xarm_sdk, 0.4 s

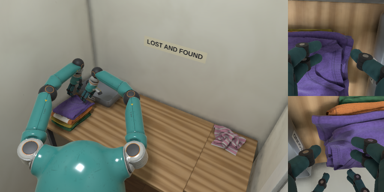R 634 105 916, 8 38 -92, -87 48 13, 47, tips 0 -33 146, 12 31 147, -12 31 147. L 688 204 917, -1 24 -97, 87 -48 -13, 45, tips 0 32 145, 12 -30 147, -12 -30 146. Base. Camera -528 -243 1885, 78 -2 -63, 0 -100 4
right.set_servo_cartesian([633.6, 105.4, 916.3, 172.1, 21.5, -121.7])
right.set_gripper_position(314)
right.move_thumb(0.0, -32.6, 145.6)
right.move_index(11.5, 31.4, 146.7)
right.move_middle(-11.5, 30.8, 146.6)
left.set_servo_cartesian([687.6, 204.4, 916.7, -172.3, -11.9, 59.5])
left.set_gripper_position(302)
left.move_thumb(0.0, 31.7, 145.5)
left.move_index(11.5, -30.5, 146.7)
left.move_middle(-11.5, -30.0, 146.4)
base.move(0.0, 0.0, 0.0)

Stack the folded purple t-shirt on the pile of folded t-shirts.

right.set_servo_cartesian([650.7, 95.5, 924.3, 177.4, 21.7, -120.0])
right.set_gripper_position(370)
right.move_thumb(0.0, -37.1, 145.6)
right.move_index(11.5, 35.8, 146.7)
right.move_middle(-11.5, 35.8, 146.6)
left.set_servo_cartesian([705.6, 195.1, 924.0, -177.3, -12.1, 60.6])
left.set_gripper_position(371)
left.move_thumb(0.0, 36.7, 145.5)
left.move_index(11.5, -36.1, 146.7)
left.move_middle(-11.5, -35.6, 146.4)
